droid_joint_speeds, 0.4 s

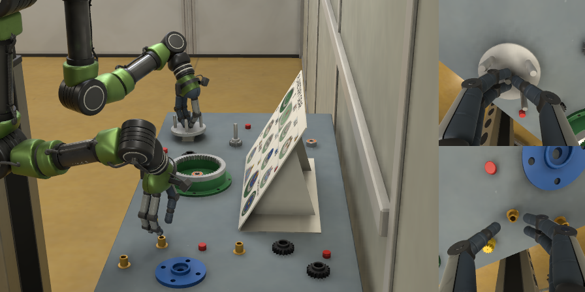R joints 9 -16 123 40 -97 109, 374 -198 60, 0 0 -100, -34 -94 0, 36, tips 0 -27 146, 12 26 146, -12 26 146. L joints 57 -10 116 42 -107 95, 306 437 50, 0 0 -100, 77 -64 0, 0, tips 0 7 145, 12 -10 147, -12 -7 146. Torso joints 668. Base. Camera 748 -1570 852, -16 91 -39, 99 16 -2

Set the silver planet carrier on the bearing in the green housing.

[0.00, 0.00, 0.00, 0.00, 0.00, 0.00, 0.71, 0.000, 0.000, 0.000, 0.000, 0.000, 0.000, 0.000, 0.000, 0.000, -0.01, 0.01, 0.01, 0.00, -0.01, 0.02, 1.00, 0.000, 0.000, 0.000, 0.000, 0.000, 0.000, 0.000, 0.000, 0.000, 0.000, 0.000, 0.000, 0.000]
